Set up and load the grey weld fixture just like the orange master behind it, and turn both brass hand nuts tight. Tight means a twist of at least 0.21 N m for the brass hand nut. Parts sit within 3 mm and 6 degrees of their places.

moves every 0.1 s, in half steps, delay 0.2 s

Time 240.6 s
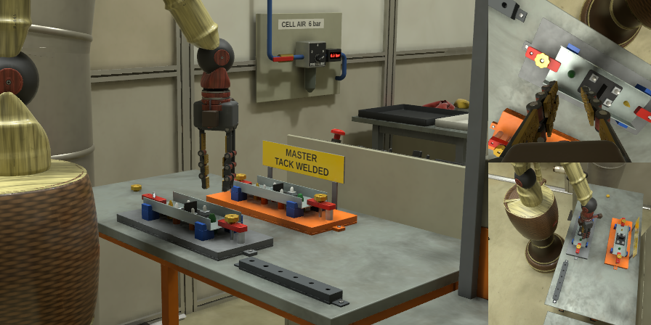C512 R480602683501600499401501517040e422449658

R459506568503410501500
R461508570503410501500
R462508569501412502500
R462508569501412502500
R462508569503410501500
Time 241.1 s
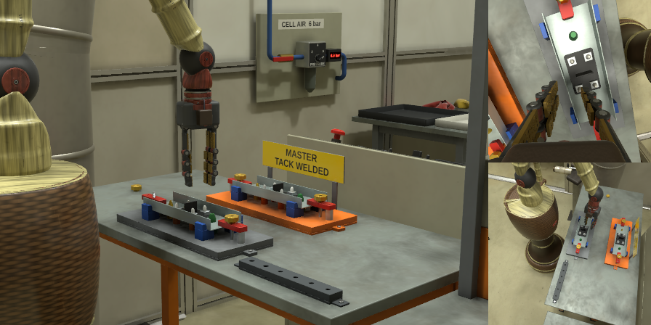C512 R470605702501600499418500442040e419451667

R459508568503410501500
R459508568501410502500
R462506569501412502500
R462506569501412502500
R461506570502410503500
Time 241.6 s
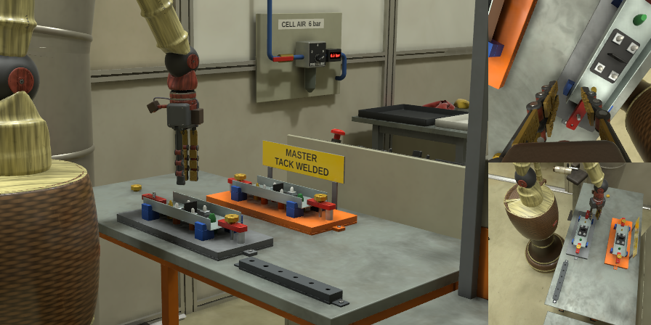C512 R460607720501600499484499401040e416453677

R458508570502410503500
R458508570503412501500
R459508568503412501500
R461506567503412501500
R461506567501412502500
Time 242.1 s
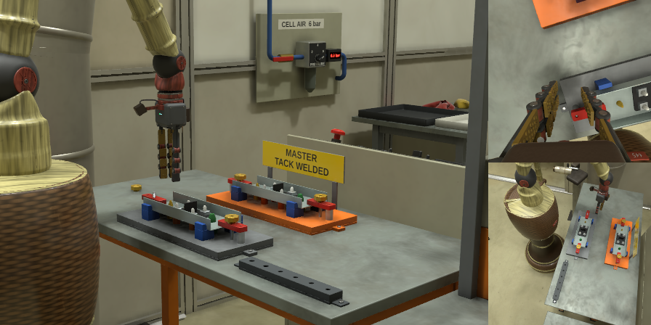C512 R450610738500600499559499419040e413457687

R462506569501412502500
R462506569501412502500
R461506567503412501500
R460506566503412501500
R459506568501414502500
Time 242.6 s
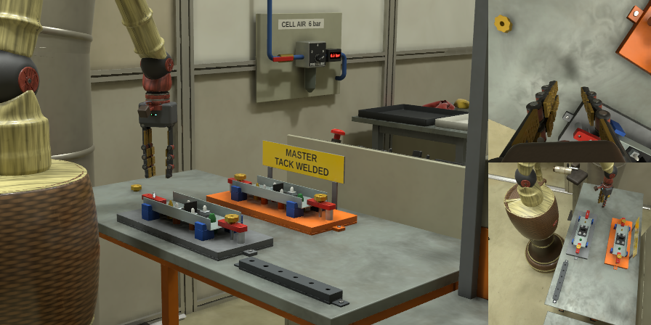C512 R440612757500600499599500486040e409462698

R460506573501414502500
R455508584503414501500
R450512590502420499500
R448518591502440499500
R453524580501462502500
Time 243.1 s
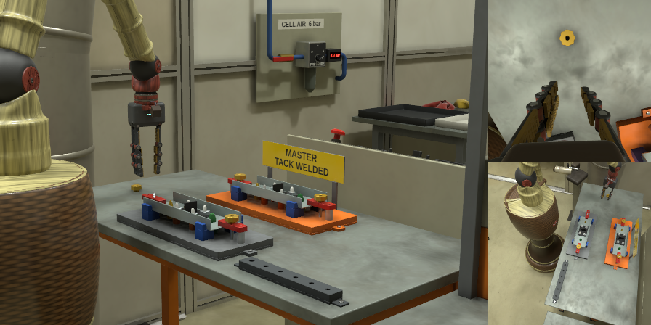C512 R430615778500600499580501559040e404470711

R468532553501480502500
R483532528
R493524507
R498512501
R501502497
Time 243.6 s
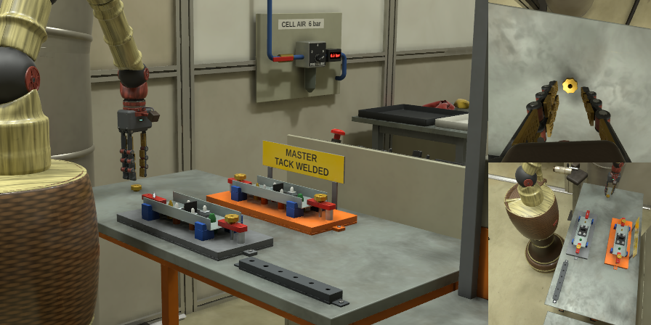C512 R421623793500600498563502578040e401480721

hold
hold
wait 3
R499494496
hold
hold
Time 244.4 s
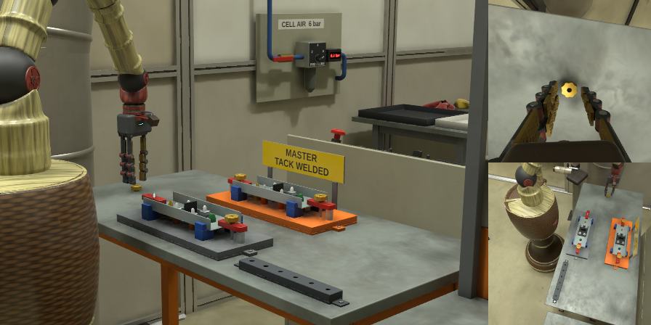C512 R421624793500600499563501578040e401480721

R501496497
hold
R501498497
R498512497
R498526497
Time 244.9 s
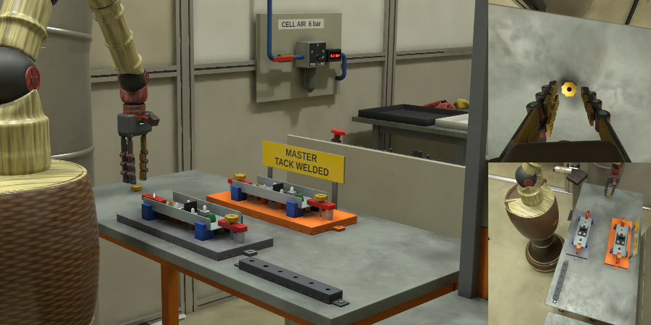C512 R421624793500600499563501578040e402480721

R498528497
R499518498
R501506497
hold
hold
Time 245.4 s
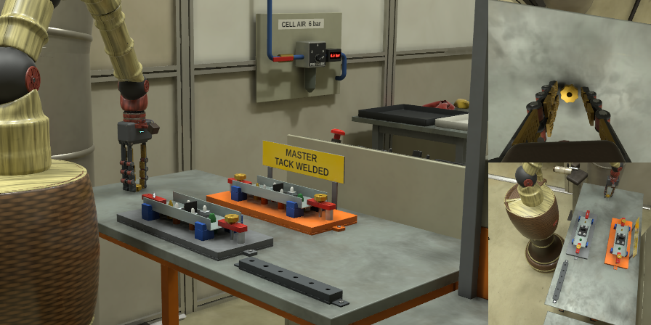C512 R421630793500600499563501578040e402484723

hold
R498498497502498499481
hold
R498496497500500500500
hold
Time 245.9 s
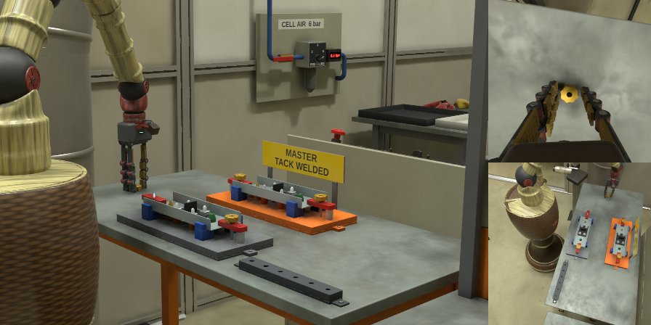C512 R421630793500600499562500578040e402484723

hold
R501496497
hold
hold
hold
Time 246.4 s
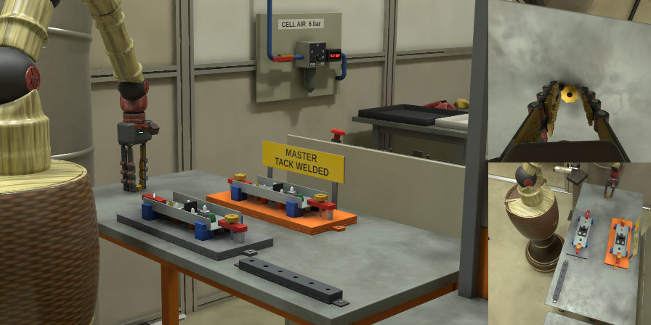C512 R421630793500600499563501578030e402484723

hold
R499492498
R499470498
R499446498
R499434498
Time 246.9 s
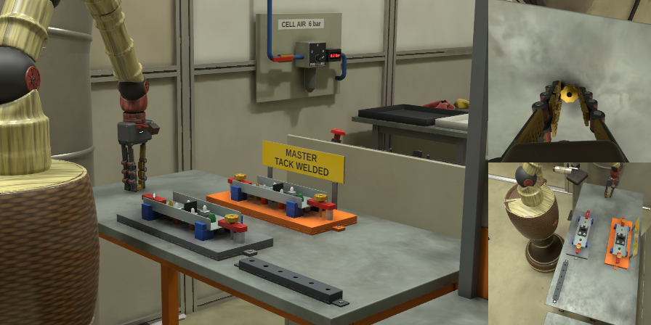C512 R421629793500600499563501578029e402483722

R499442496
R499458496
R499474498
R499486498
hold
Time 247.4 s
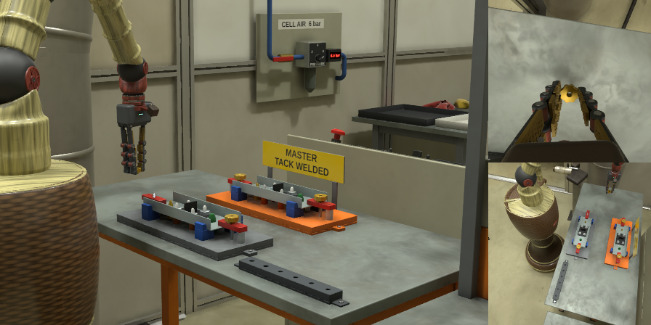C512 R421617793500600499563501578029e401475718

hold
hold
R510478457
R523458417500498500500
R532446387503494501500
R532448377500492500500
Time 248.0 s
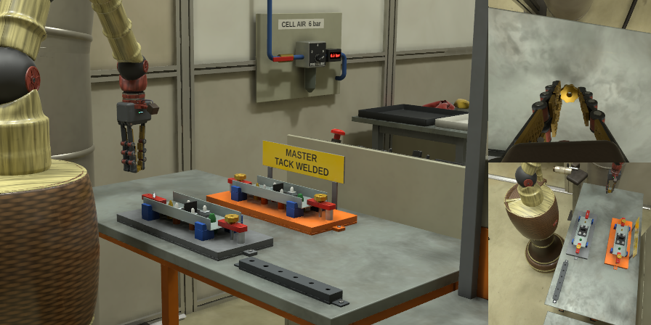C512 R422614788500600499563501578029e401469711

R533458374497490499500
R535466377497490499500
R536478374497490499500
R536484372497490499500
R537492369496490498500
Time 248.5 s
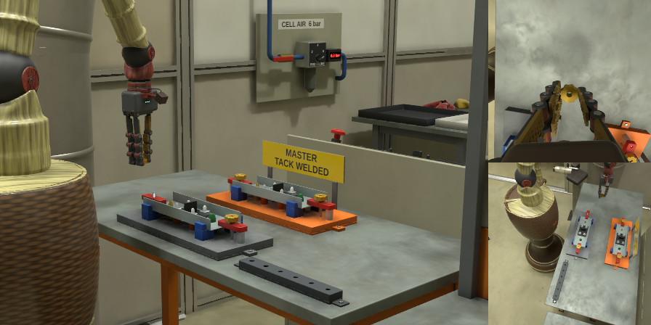C512 R431604757500600501557499582029e403454689

R536498372496490498500
R531508382497492499500
R528516399497494499500
R520524429
R512530458
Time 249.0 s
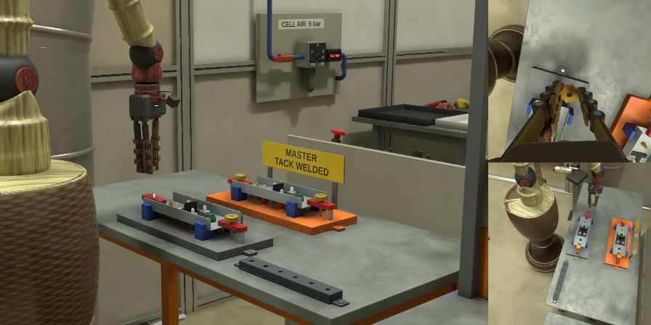C512 R440604726500600500550500587029e406449674

R508524483
R503514493
hold
hold
hold
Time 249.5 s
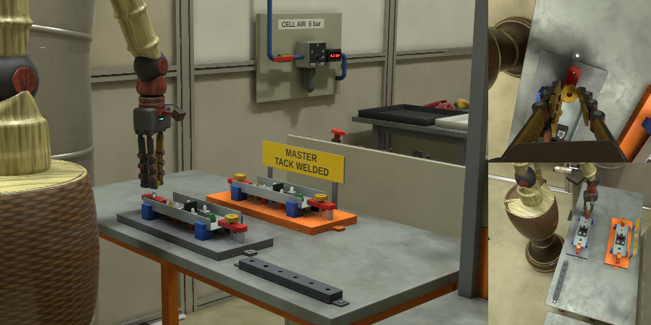C512 R443610718501600499549501587029e409451675

hold
R501504497
R501510497
R501510497
R501506497
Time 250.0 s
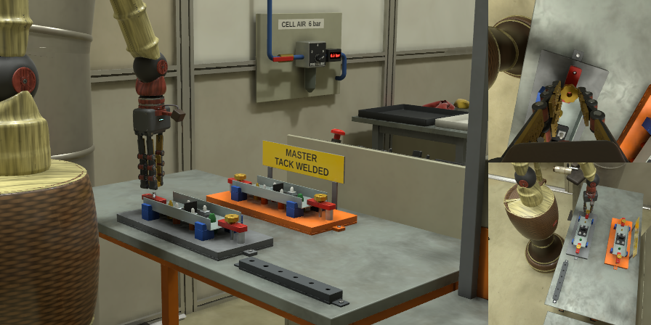C512 R443611718501600499549501587029e409452676

R499504498
R498504497
R498506497
R501508497500508500500
R501504497500546500500
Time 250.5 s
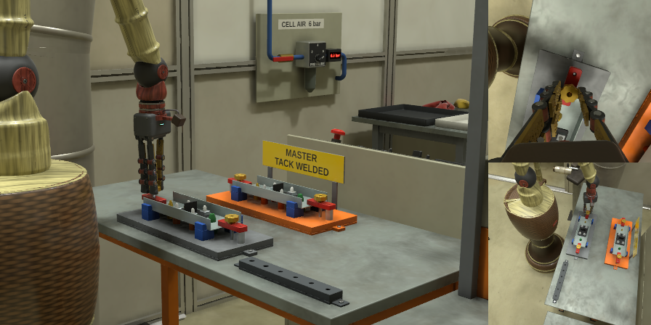C512 R443613718501600499549501587029e410453677

R499500496502586499500
R499500496502608499500
R499500496500614500500
R499500496500616500500
R499500496500616500500
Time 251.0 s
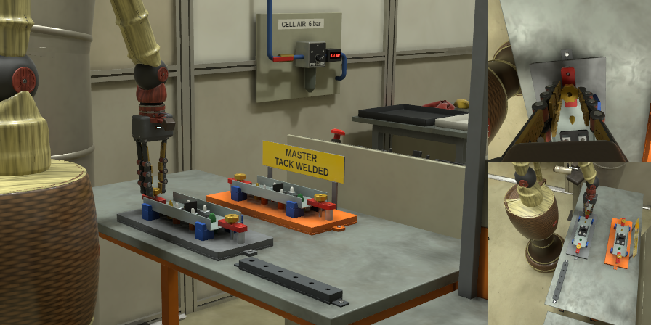C512 R443614718500600499590501544029e411454677

R498500497500614500500
R498500497500614500500
R498500497500614500500
R498500497500616500500
R498500497500616500500
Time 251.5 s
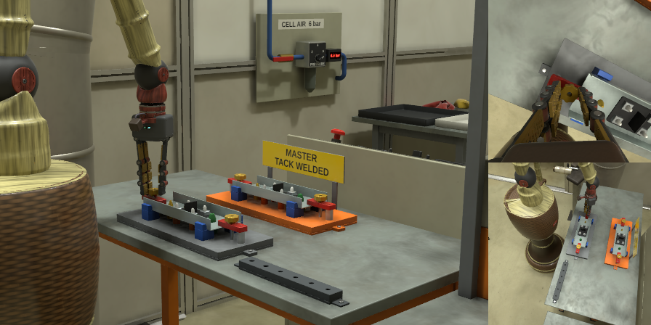C512 R443615718499600499584501446029e411454677

R498500497500616500500
R498500497500614500500
R498500497500614500500
R498500497500614500500
R498500497500616500500
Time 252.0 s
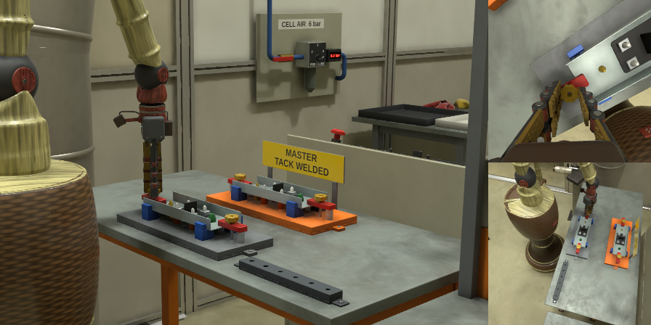C512 R442615718499600501498501400029e411454677

R499500498500616500500
R499500498500614500500
R499500498500614500500
R499500498500616500500
R501500497500616500500
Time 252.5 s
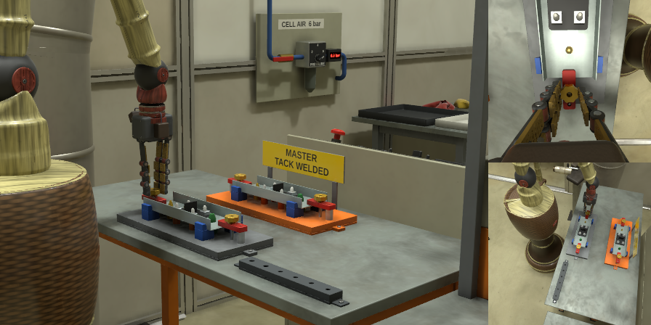C512 R442615718500600501414501449029e411454677

R501500497500606500500
R501500497500568500500
R501500497500528500500
hold
hold
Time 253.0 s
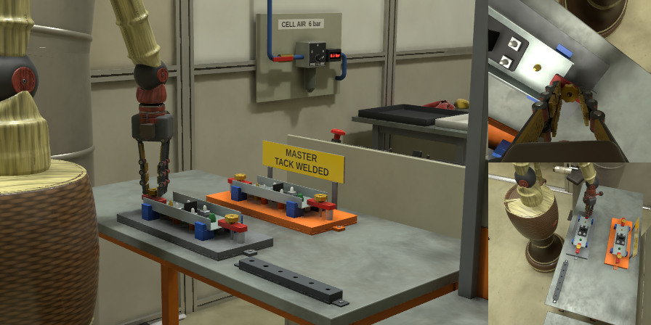C512 R442615718501600501404501527029e411454678

R499500498500500500515
R499500498500500500511
hold
hold
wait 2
R499496496
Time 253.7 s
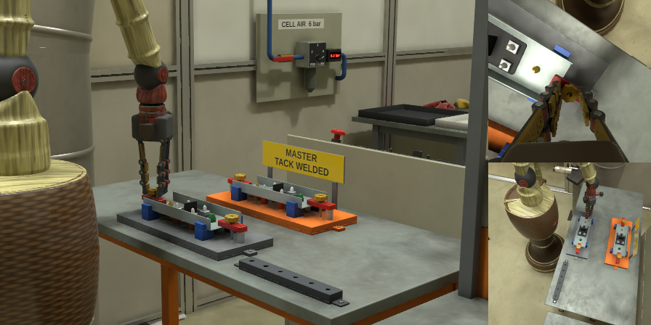C512 R442615718501600501404501528034e411454678

hold
R498496497501494502500
R499496498501454502500
R499496498500410500500
R498498497502386499500
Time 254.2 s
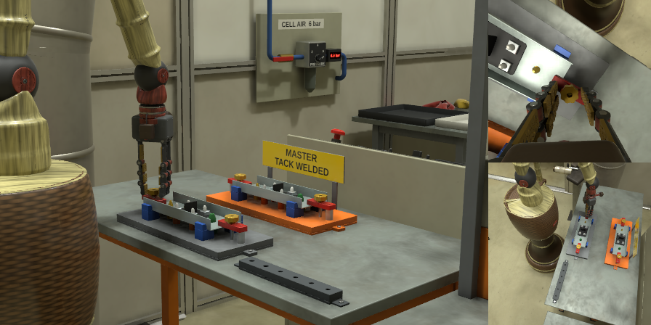C512 R442615718500600501403500524040e411454678

R498496497502382499500
R498496494500382500500
R499496496500384500500
R499498496500384500500
R501498497500382500500
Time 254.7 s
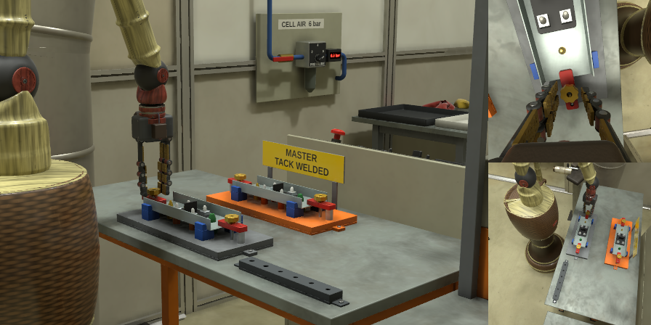C512 R442615718499600501428500430040e411454677

R499496496500382500500
R499496496500382500500
R501496497500382500500
R499498498500382500500
R499498498500384500500
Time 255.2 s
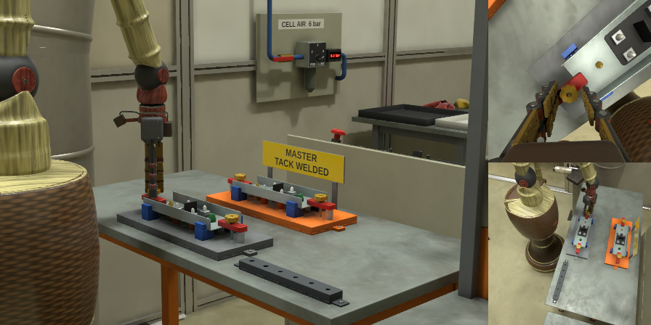C512 R443615717499600500526500403040e411454677

R499498498500384500500
R501496497500382500500
R501496497500382500500
R501496497500382500500
R499498498500382500500
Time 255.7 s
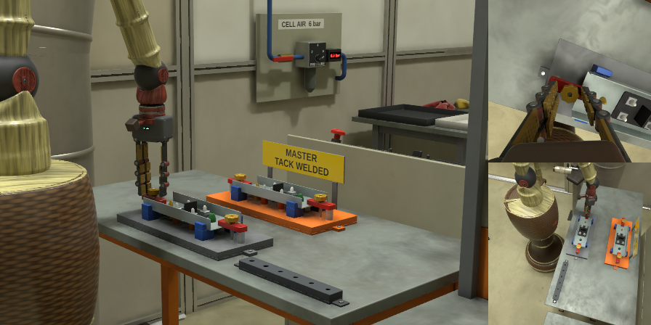C512 R443615718499600499597500475040e411454678

R499498498500382500500
R499498498501384502500
R498496497501384502500
R499496496502382499500
R499496496502382499500
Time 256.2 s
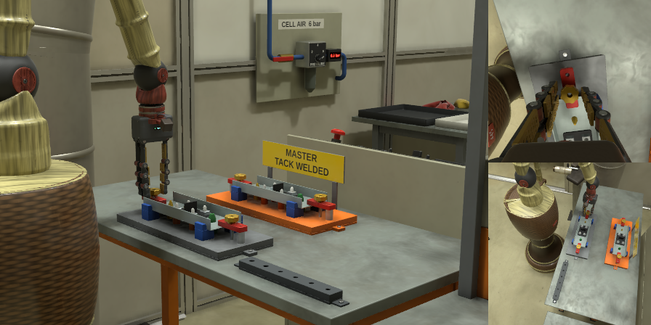C512 R443615718500600498570501572040e411454678

R499496498500382500500
R500496500500382500500
R500498500500390500500
R499498496500430500500
hold
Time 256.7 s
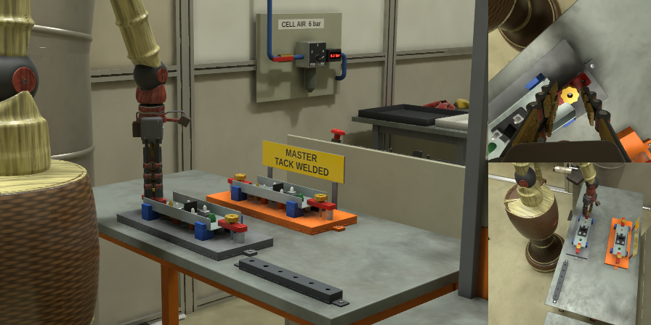C512 R442615718501600500472501596040e411454678

R498496497502496499500
R499496498
hold
R501496497500500500480
hold
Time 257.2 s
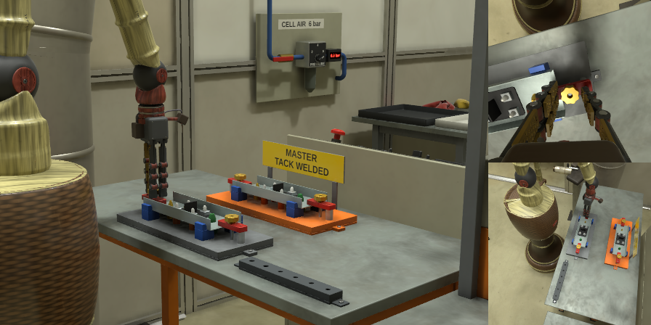C512 R442615718502600500452501588040e411454677

hold
R499498498
hold
hold
hold
hold
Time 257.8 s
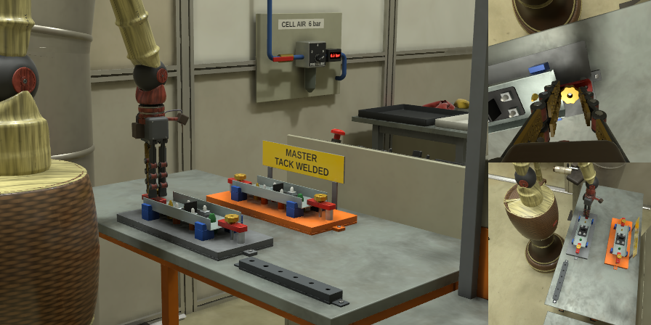C512 R442615718502600500452501588029e411454678

R499496496501508502500
R501496497500548500500
R499496498500590500500
R499496498500614500500
R501494497500618500500
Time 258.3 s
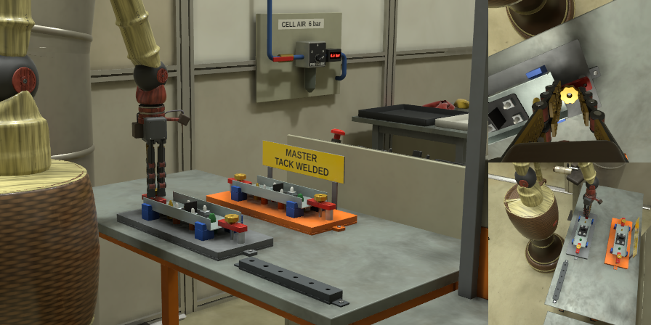C512 R442615718501600500482500598029e411454678

R501494497500618500500
R501494497500618500500
R498494497500618500500
R498494497500618500500
R498494497500618500500
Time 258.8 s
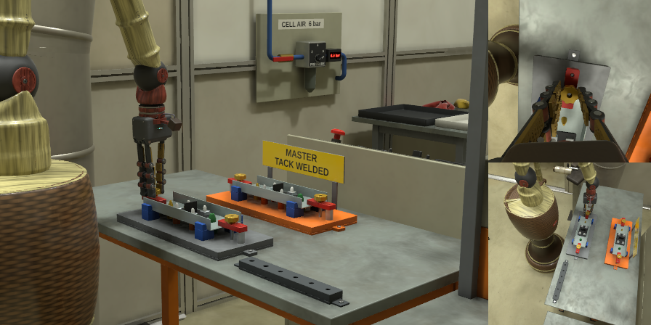C512 R443615718500600499577501564029e411454678

R498494497500618500500
R498494497500616500500
R498494497500618500500
R498494497500618500500
R498494497500618500500
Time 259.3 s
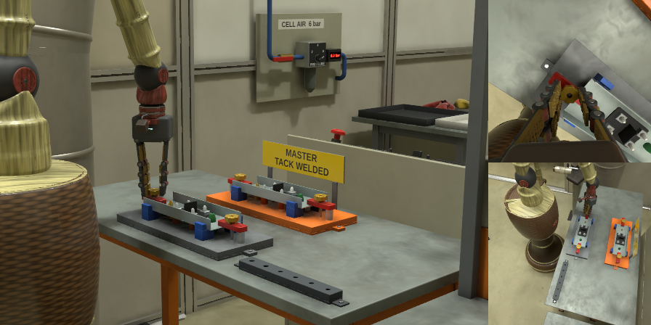C512 R443615718499600499593500464029e411454678

R498494497500618500500
R499494498500618500500
R499494498500618500500
R499494498500618500500
R499494498500618500500
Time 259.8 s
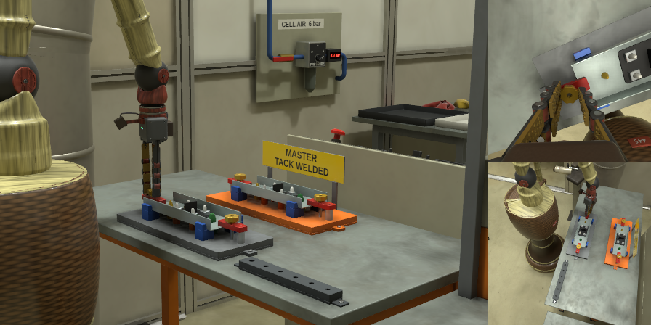C512 R443615718499600500514500401029e411454678

R499494498500618500500
R499494498500618500500
R499494498500618500500
R499494498500618500500
R499494498500618500500
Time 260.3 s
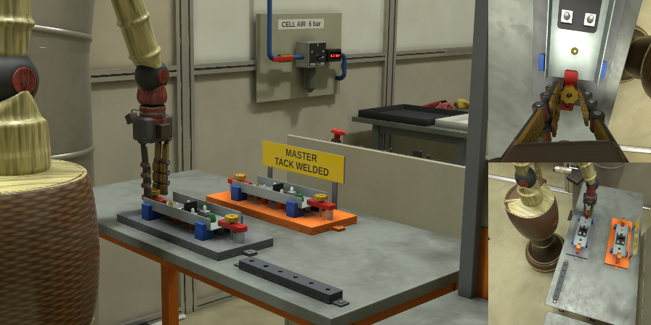C512 R442615718500600501421500439029e411454678

R499494498500618500500
R499494498500610500500
R499494498500570500500
R499494498500528500500
hold
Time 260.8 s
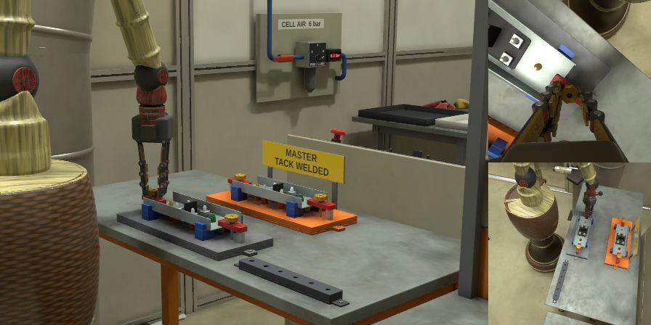C512 R442615718501600501404501527029e411454678

hold
R501494497500500500514
R501494497500500500511
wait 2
R498496497
hold
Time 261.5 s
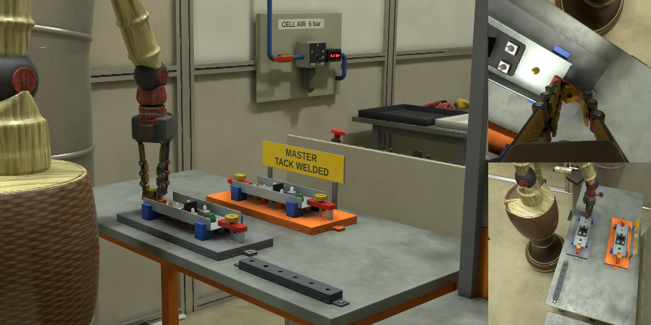C512 R442615718501600501404501529033e411454678

R498498497500492500500
R501498497500452500500
R501496497500410500500
R498496497501388502500
R498496497501382502500
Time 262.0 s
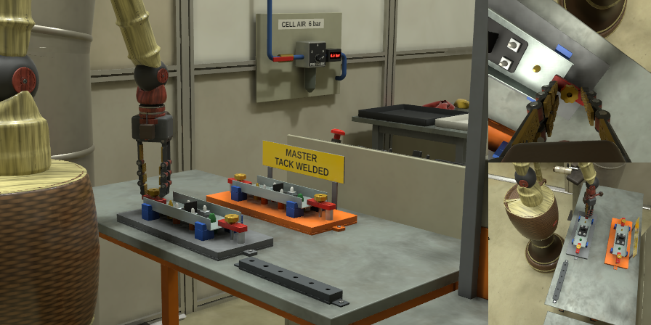C512 R442615718501600501400501507040e411454678

R498498497500382500500
R499498498500382500500
R499496498500382500500
R501496497500382500500
R499496496500382500500
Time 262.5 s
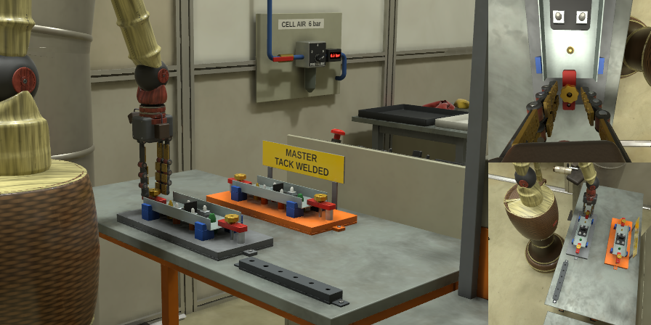C512 R442615718499600501444500417040e411454678

R499498496501384502500
R498498497501384502500
R501498497500382500500
R499496498502382499500
R499496498500382500500
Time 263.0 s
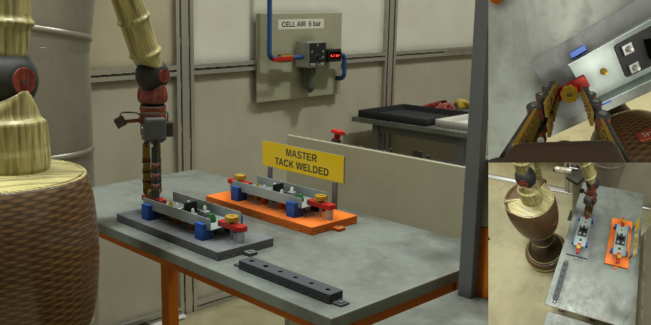C512 R443615718498600500545501410040e411454678

R498496497500382500500
R501496497500384500500
R501496497502384499500
R501498497500382500500e499506498
R498498497500382500500
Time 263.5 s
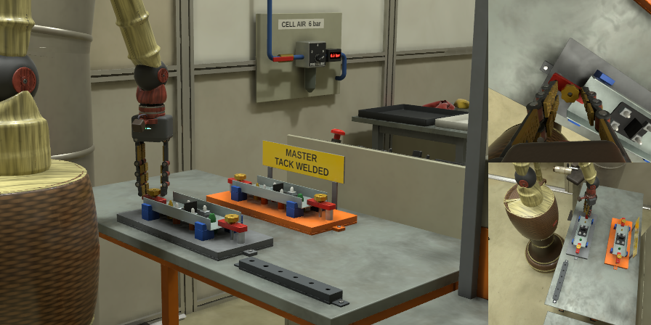C512 R443615718499600499600501495040e411454678

R498496497500382500500
R499494498502382499500
R499498498500382500500
R499498498500384500500
R501496497500384500500
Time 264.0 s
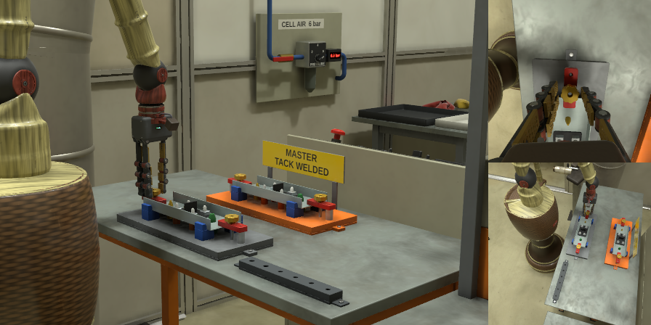C512 R442615718501600499553500585040e410454677

R501496497500382500500
R499496498500390500500
R499496498500430500500
R499496498501472502500
hold
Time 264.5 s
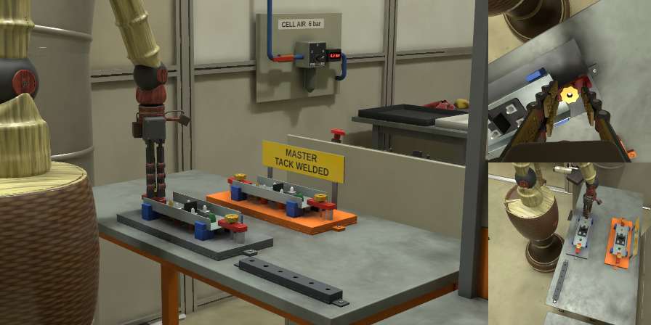C512 R442615718501600500457501590040e410454677

R499498496
hold
hold
R499496498
R499496498500500500481
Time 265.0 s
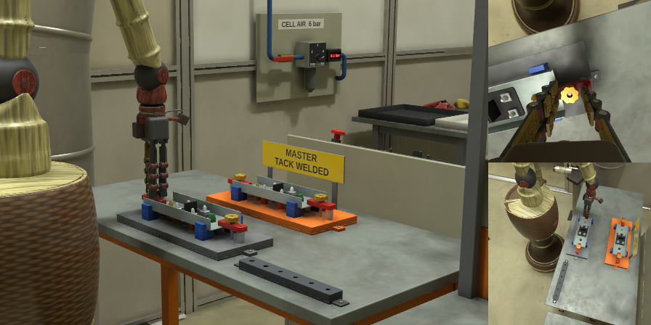C512 R442615718501600500453500588040e411454677

hold
hold
hold
hold
hold
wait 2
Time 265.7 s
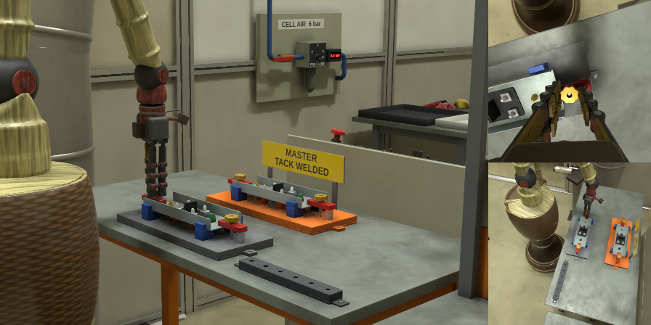C512 R442615718501600500453500588029e411454677

hold
hold
R501498497502526499500
R499498496501570497500
R499498496499604498500
R499498496500616500500
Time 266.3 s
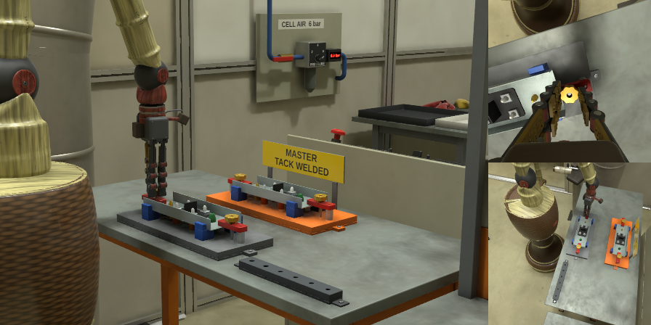C512 R442615718501600500464500593029e410454677

R499498496500618500500
R499498496500618500500
R499498496500618500500
R499498496500618500500
R498498494500618500500
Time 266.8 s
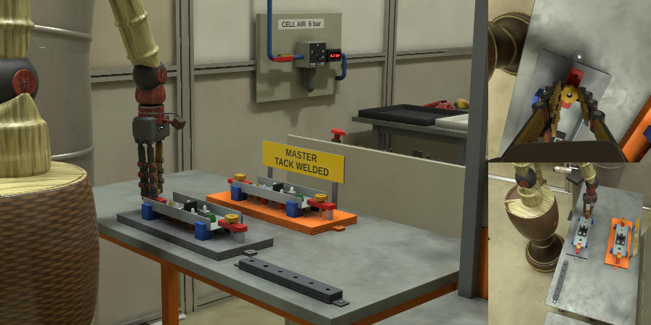C512 R443615718501600499562500578029e410454677

R498498494500618500500
R498498494500618500500
R498498494500618500500
R498498494500618500500
R497498495500616500500
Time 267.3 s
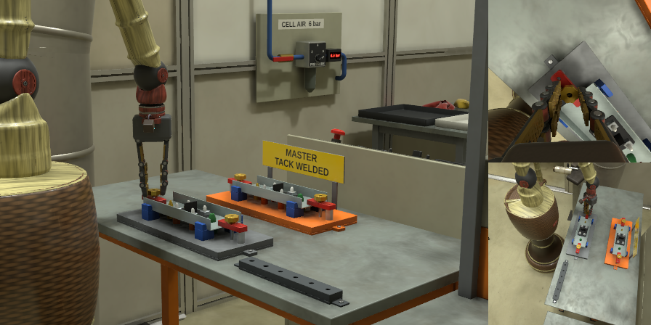C512 R443615718500600499599500484029e411454677

R497498495500616500500
R497498495500618500500
R497498495500618500500
R498498497500618500500
R498498497500618500500
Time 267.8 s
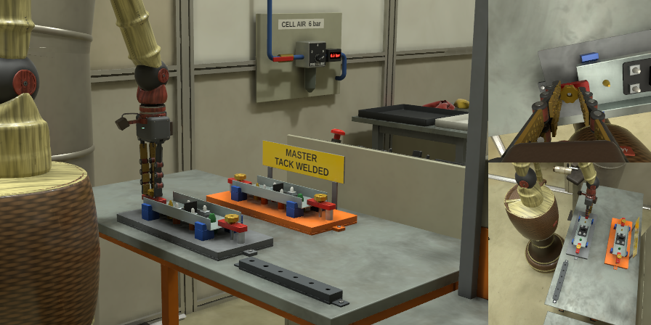C512 R443615718499600500535500406029e411454677

R498498497500618500500
R498498497500618500500
R498498497500618500500
R499498498500618500500
R499498498500618500500
